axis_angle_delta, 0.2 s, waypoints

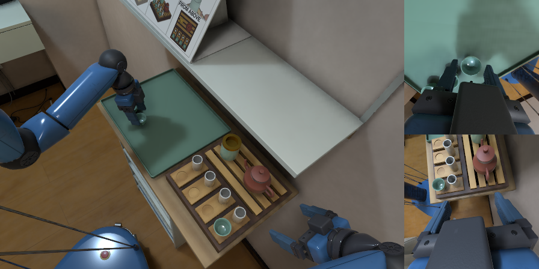R 619 -188 164, -10 64 -76, 99 16 0, 94. L 421 360 54, 14 -10 -99, -60 -80 0, 57. Base. Camera 326 -234 778, 29 48 -83, 89 -45 5

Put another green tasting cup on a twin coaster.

right rotation: -0.08 0.04 1.00 0.6
left position: 0.0 0.0 -0.3; rotation: 0.39 -0.11 0.91 0.2
base: 0.0 0.0 0.0
